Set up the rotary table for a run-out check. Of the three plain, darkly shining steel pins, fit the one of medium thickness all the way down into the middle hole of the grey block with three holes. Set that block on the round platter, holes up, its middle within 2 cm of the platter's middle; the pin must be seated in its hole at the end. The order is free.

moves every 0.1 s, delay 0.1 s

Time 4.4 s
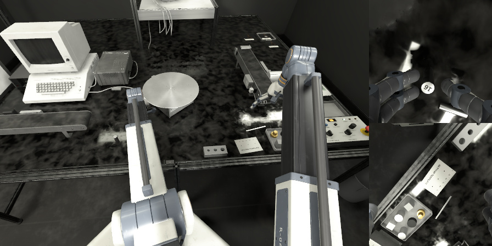C550 R586631374500600499424500565126t500425646i512574647m488574647e580576350 L443692400500600500541500409018t500517646i512483646m488483646e450627376

Lt500492497i500506498m500506498
Lt500498500i500503500m500503500
Lt500493497i500505498m500505498
Lt500487494i500511496m500511496
Lt500479489i500516493m500517493
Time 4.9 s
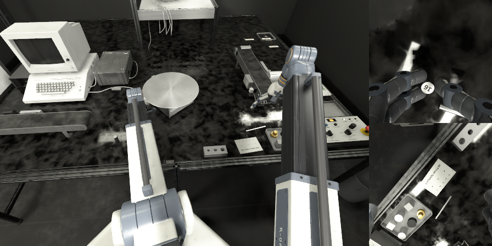C550 R586631374500600499424500565126t500425646i512574647m488574647e580576350 L443692400500600500541500409006t500511644i512489646m488488646e450627376

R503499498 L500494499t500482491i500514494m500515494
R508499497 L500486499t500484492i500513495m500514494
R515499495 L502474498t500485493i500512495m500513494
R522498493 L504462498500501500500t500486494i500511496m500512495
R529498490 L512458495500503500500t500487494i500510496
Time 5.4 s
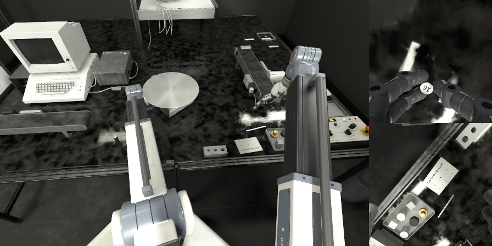C550 R591631372500600499424500565126t500425646i512574647m488574647e585576349 L443683399500600500541500409004t500510644i512490646m488489646e450620375

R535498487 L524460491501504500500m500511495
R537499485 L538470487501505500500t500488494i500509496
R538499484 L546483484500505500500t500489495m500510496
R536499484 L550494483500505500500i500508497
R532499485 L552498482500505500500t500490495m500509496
